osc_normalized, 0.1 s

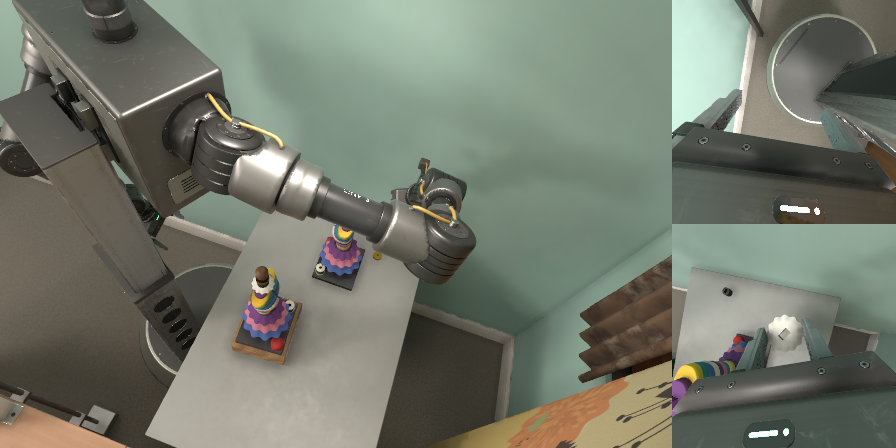R 529 -367 992, 31 40 -86, 80 -60 1, 48. L 44 164 669, 30 -22 -93, -86 -48 -16, 110. Base. Camera -161 -681 1967, 42 33 -84, 72 -69 9

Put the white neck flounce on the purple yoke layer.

[-0.122, 0.047, 0.106, 0.000, -0.001, 0.169, 0.19, 0.000, 0.000, 0.000, 0.000, 0.000, 0.000, -1.00, 0.000, 0.000, 0.000]
